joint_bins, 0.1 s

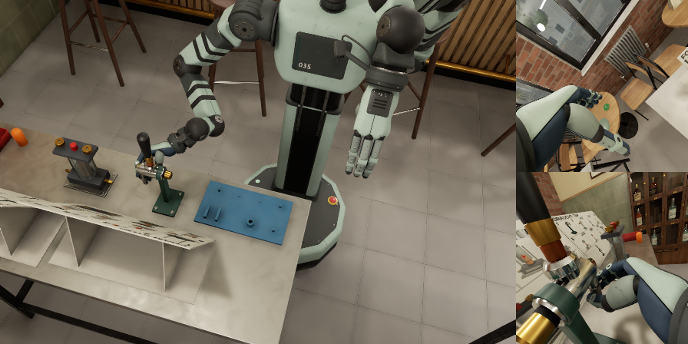R joints -4 46 141 114 -81 49 -91, 458 -408 107, 91 -5 -42, -4 -100 1, 18, tips 13 23 104, 20 55 106, 5 52 106, -8 34 55. L joints 156 5 45 64 63 -44 -32, 551 113 552, 0 0 -100, -100 0 0, 81, tips 13 10 103, 18 -89 104, 3 -89 105, -11 -90 102. Torso joints 834. Base. Camera 1042 43 1126, -56 -12 -82, -27 96 4

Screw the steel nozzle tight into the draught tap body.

122 161 120 132 158 123 177 1 129 132 126 128 127 127 128 126 126 128 128 126 128 128 128 127 128 127 128 255 128 128 128 128 128 128 128 128 128 128 128 128 128 128 128 128
